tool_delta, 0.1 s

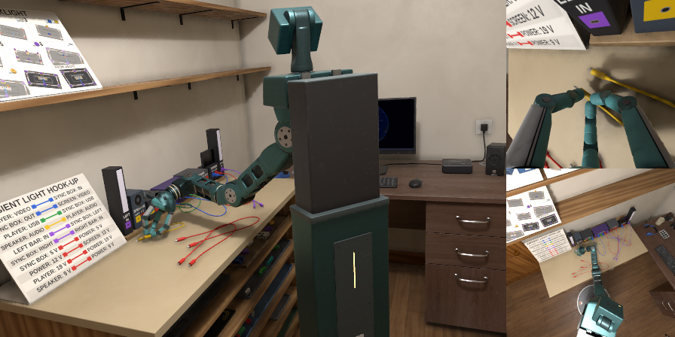R -428 577 1442, -44 80 -40, 59 60 54, 8, tips 0 -20 153, 7 4 149, -8 4 149. Base. Camera 1426, -2 25 97, 100 9 0

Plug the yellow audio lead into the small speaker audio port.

R500484478500500500492t500500500i494497497m505497498 B500500500
